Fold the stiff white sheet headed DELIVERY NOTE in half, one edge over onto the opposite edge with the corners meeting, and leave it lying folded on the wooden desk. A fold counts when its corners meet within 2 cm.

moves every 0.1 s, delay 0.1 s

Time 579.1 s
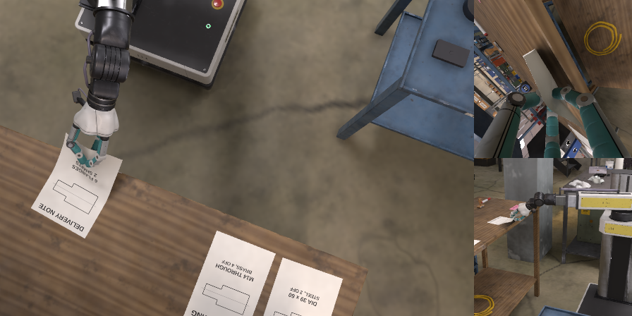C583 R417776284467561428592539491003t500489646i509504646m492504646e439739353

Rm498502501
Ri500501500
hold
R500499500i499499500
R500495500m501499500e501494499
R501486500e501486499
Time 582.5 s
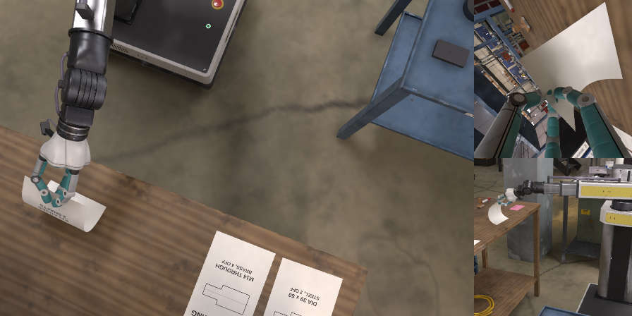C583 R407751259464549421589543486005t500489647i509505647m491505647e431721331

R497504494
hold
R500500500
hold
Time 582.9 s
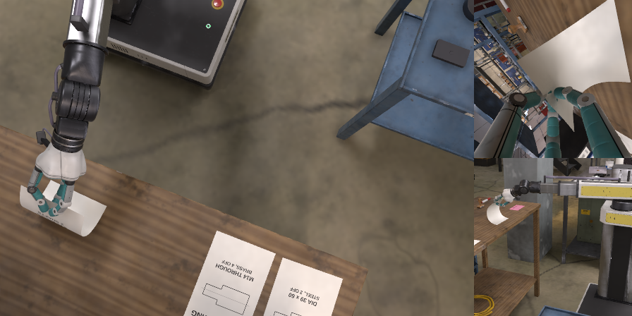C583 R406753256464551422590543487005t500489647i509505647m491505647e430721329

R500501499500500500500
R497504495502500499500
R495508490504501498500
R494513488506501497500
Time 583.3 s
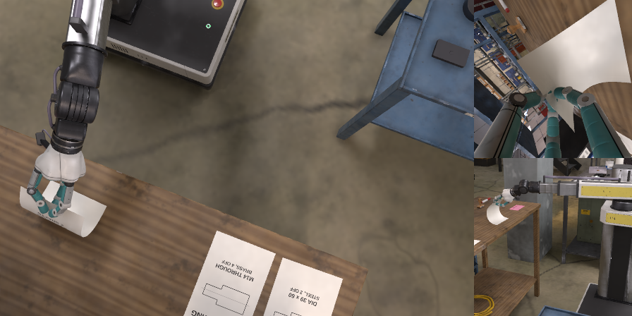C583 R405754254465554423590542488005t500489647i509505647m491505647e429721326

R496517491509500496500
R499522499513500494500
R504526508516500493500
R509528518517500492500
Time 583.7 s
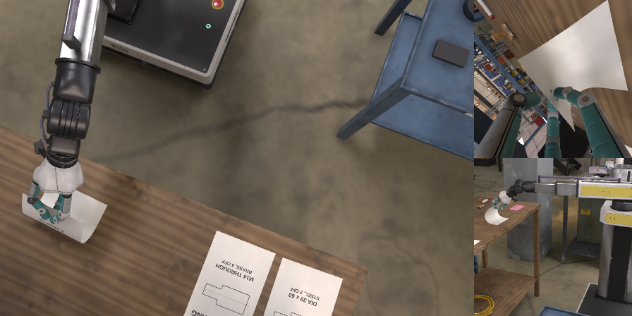C583 R404762253468565431592537492005t500489647i509505647m491505647e427722320

R511527523517500492500
R509521519514500494500
R505513512511499495500
R502507505
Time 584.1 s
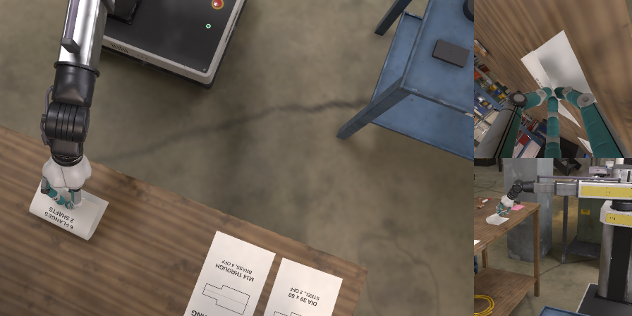C583 R408771261475581447596529500005t500489647i509505647m491505647e426722319

R500503502502500499500
hold
hold
R499503499503500499500
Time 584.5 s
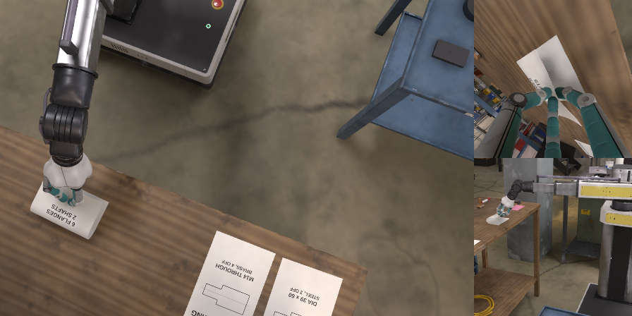C583 R408773262477583450596527501005t500489647i509505647m491505647e426722318

R499507499506500497500
R498510498509500496500
R497511498510500496500
R497509498509500496500
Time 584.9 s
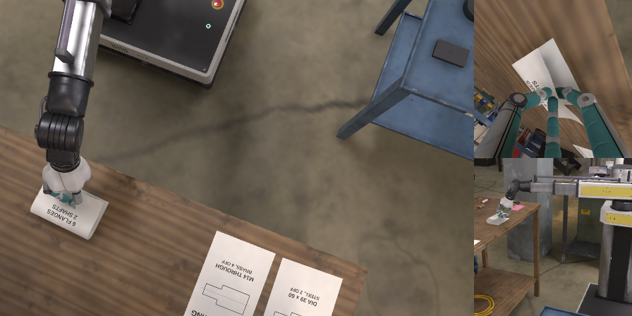C583 R408776262481589459597523504005t500489647i509505647m491505647e423722312

R498506498507500497500
R500503499504500498500
hold
hold
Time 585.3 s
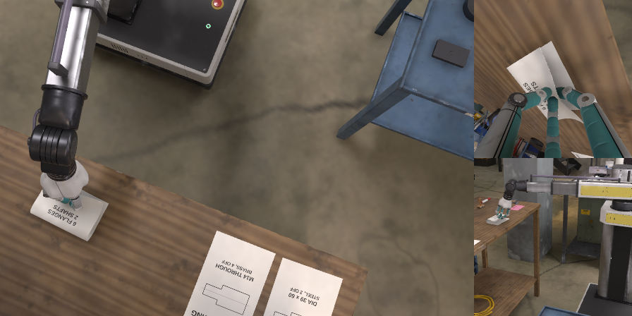C583 R407778262484592465598519505005t500489647i509505647m491505647e421722308

hold
R499502500501499496500t500498500i503501500m497502500
R499503500502498493500t500494500i506503500m494503500
R499504500503498491500t500491500i508505500m492505500
R501503500503497490500t500489500i509506500m490506500
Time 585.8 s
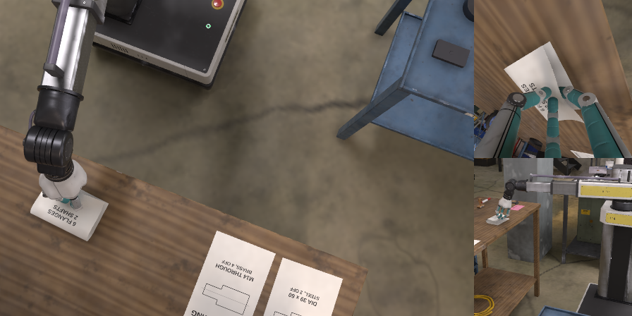C583 R407779262490594466599513507012t500485647i512507647m488507647e417722307

R503503500504498491500t500489500i510506500m490506500
R505503500505499493500t500489500i511506500m489506500
R506504500507499494500t500489500i511506500m489506500
R505504499509499495500t500491500i509505500m491505500
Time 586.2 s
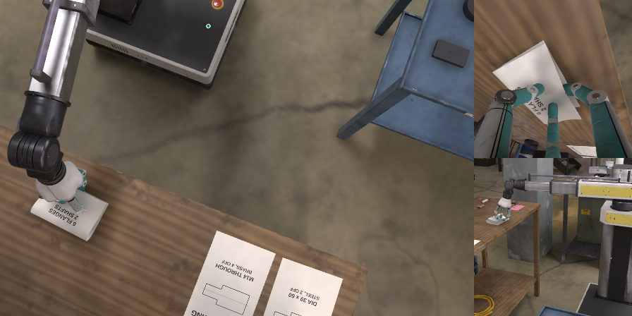C583 R409780262500596471600502509036t500474647i522513647m478513647e413722304

R505505499511500494500
R506504498514500493500
R505502498514500493500
R503501498510500496500
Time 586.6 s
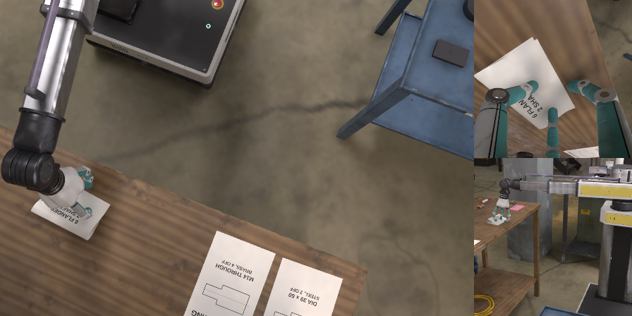C583 R411782262509599486599492509055t500465647i531518647m469517647e411722295

hold
Rt500499500
hold
hold
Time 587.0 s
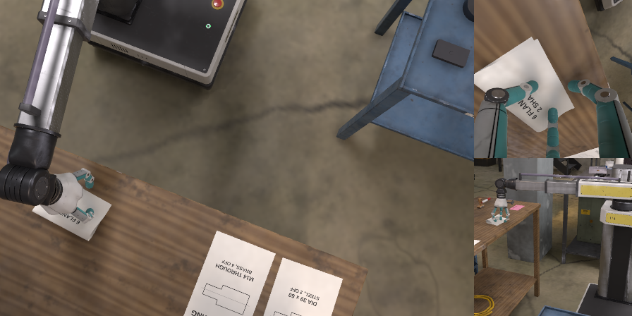C583 R412782262512599494599489508055t500464646i531518647m469518647e409721289

R501499501
R501498500
R501497500
hold
hold
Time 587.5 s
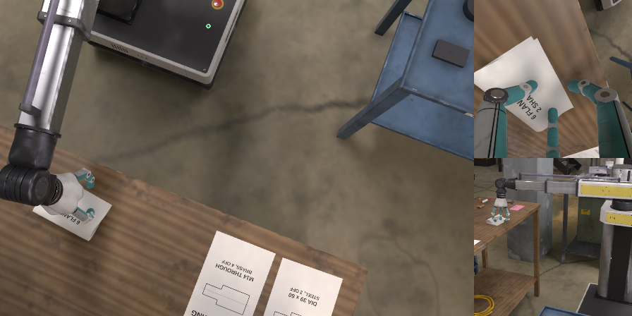C583 R412782262512599494599488508056t500464647i531518647m469518647e410721289

hold
R499500499504500498500
R498499498508500496500
R498499497510500495500
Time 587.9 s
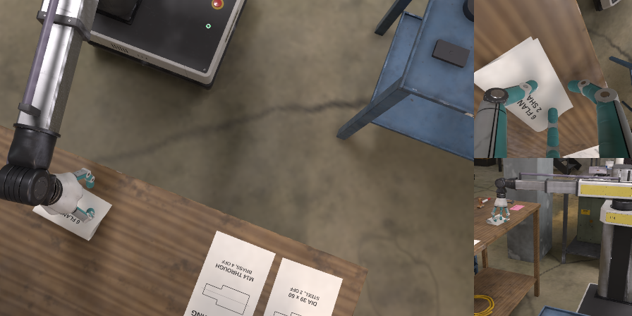C583 R412782262513599496599487508056t500464647i531518647m469518647e409721289

R499498498511500495500
R500498499507500496500
R500499499503500498500
hold
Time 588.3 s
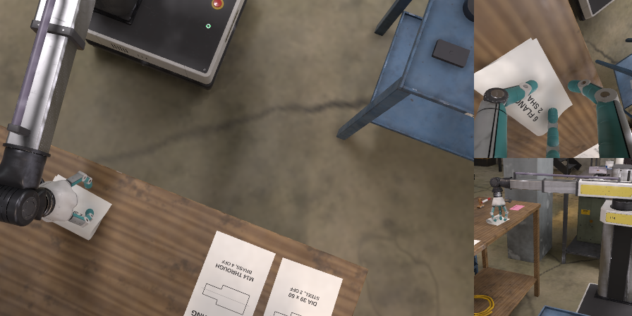C583 R412781261520598509598480506056t500464647i531518647m469518647e405721280

R500499500
hold
hold
R498499499502500499500t500501500i499499500m501500500
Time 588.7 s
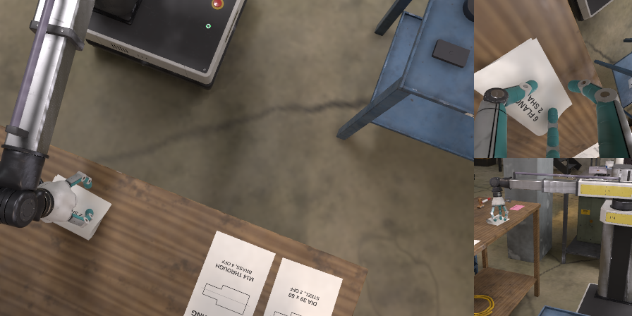C583 R412781261520597509598479506056t500464647i531518647m469518647e404721280

R495499499503500499500t500504500i496498500m504498500
R493499499503500499500t500507500i493496500m507496500
R493500500t500510500i491495500m509495500
R493501500499500501500t500511500i490494500m510494500
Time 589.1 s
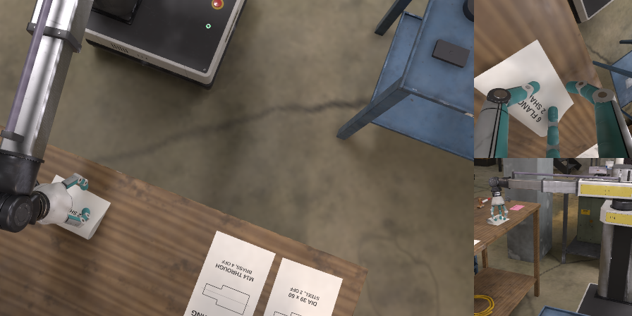C583 R410780261521597513597478505046t500469647i527515647m473515647e402721278

R494502500497499503500t500511500m510495500
R496503501494499507500t500505500i495497500m505497500
R499503502493499509500t500502500
R500502502495500506500t500508497i488493495m511494495
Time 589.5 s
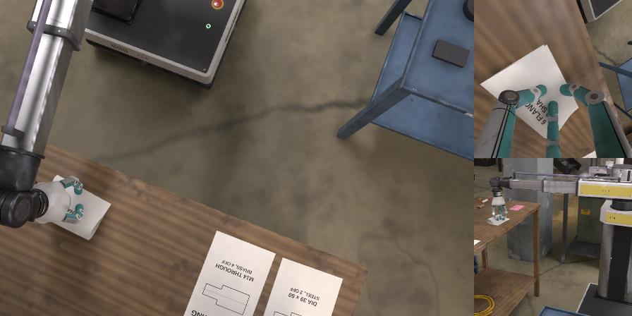C583 R407782261514599506599486507025t500480647i518510647m483510647e404721282

Rt500516493i480488489m519489489
R499500499499500501500t500516493i480489488m519489489
Rt500495503i507504504m493504504
R501500500
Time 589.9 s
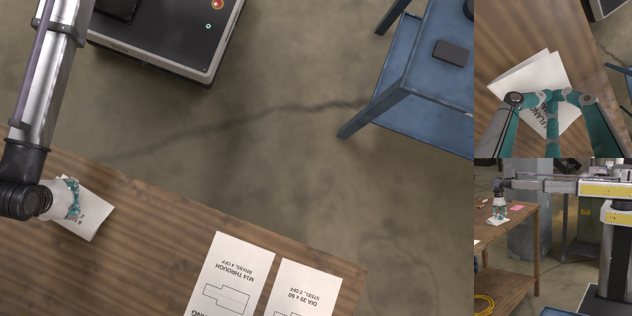C583 R407782261511599504599489508000t500490643i506503642m493503642e406721283

R500500500
hold
hold
Rt500499500i501501500
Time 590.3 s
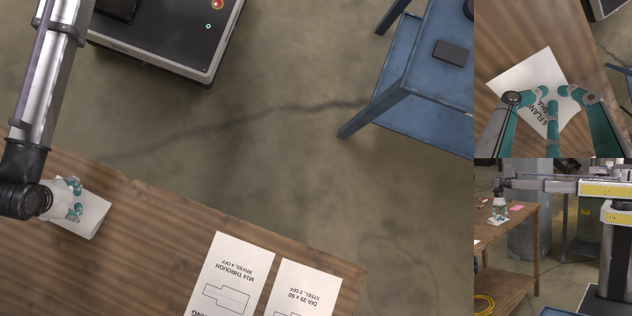C583 R407782261511599504599489508020t500482647i516509647m484509647e406721283

hold
hold
R501500500
R500500500
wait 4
R501500500
hold
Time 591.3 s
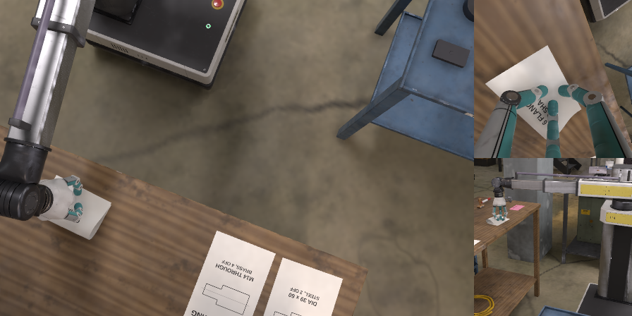C583 R407782261511599504599489508020t500482647i516509647m484509647e406721283

hold
hold
R501500500498500502500
R501501500496500504500
R502501501493500507500
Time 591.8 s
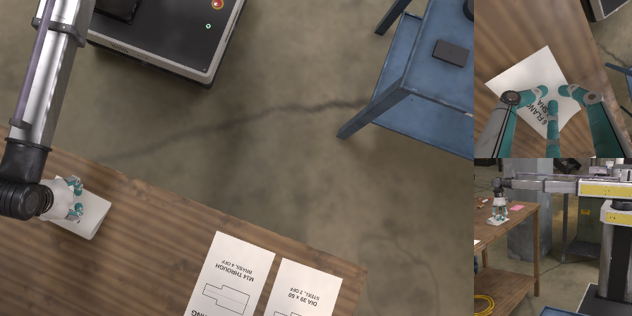C583 R407782261510599503599490508020t500482647i516509647m484509647e406721283

R501500501491500508500
R501499501490500509500
R500498501490501509500
R501497500492501507500
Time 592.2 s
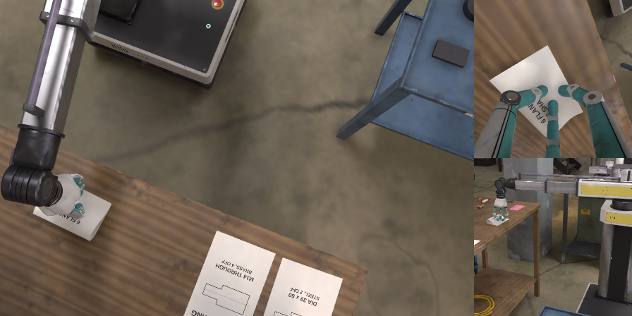C583 R408782261498600490600503508021t500482647i516509647m484509647e414721292

R501497500494500505500
hold
R500499500498500501500
hold
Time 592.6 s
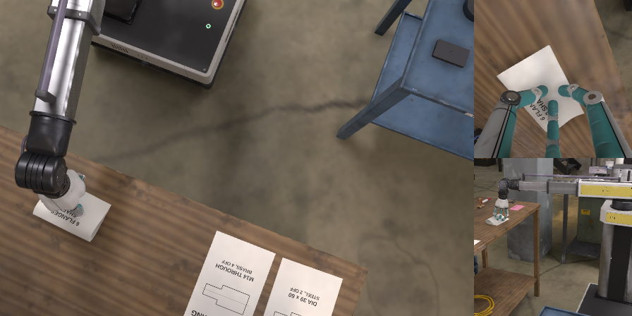C583 R408781261492598483599509508021t500482647i516509647m484509647e417721295

R500500500500500500500
hold
R500502500
R500505500
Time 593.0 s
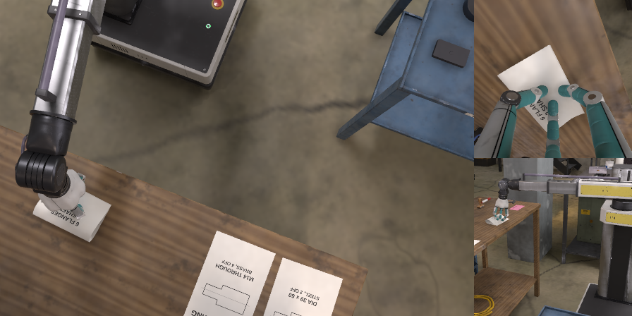C583 R408781261492598483599509507021t500482647i516509647m484509647e417721296

R500505500
hold
hold
hold
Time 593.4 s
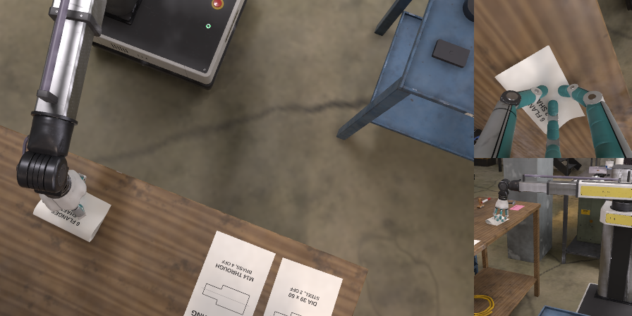C583 R408783261492598483599509507020t500482647i516509647m484509647e417722296

hold
R500501500
R500502500
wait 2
Ri502501501
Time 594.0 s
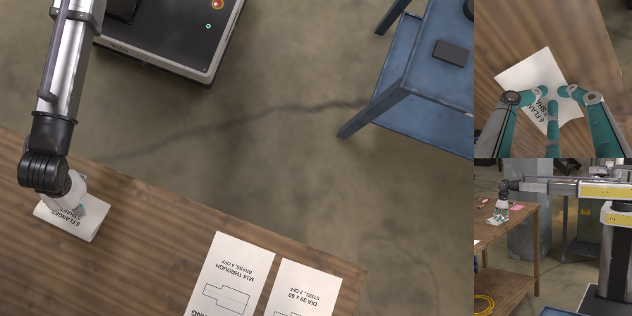C583 R408783261492598483599509507019t500482647i514508646m484509647e417723296

Ri503502502
hold
R499499498498500501500t500497500i506503502m497502500
R497496495492501504500t500494500i510506502m494503500
R496494493489501505500t500491500i514508502m492505500
R497494494490501505500t500489500i517509501m490506500
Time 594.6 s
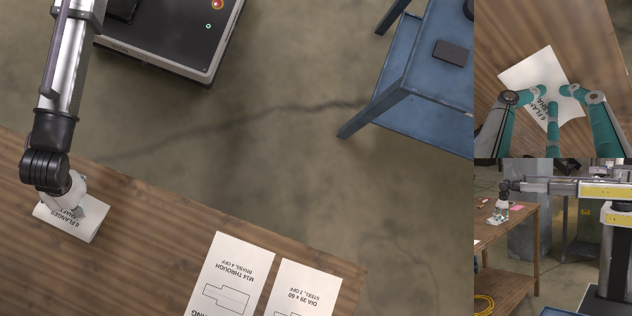C583 R407782259488596475599514506032t500476647i521513647m480512647e418723299

R497495495493500503500t500489500i518510499m490506500
R498495495494500503500t500489500i518510498m489506500
R498495496495500502500t500489500i518510498m490506500
R499495496495501503500t500489500i518510498m490506500
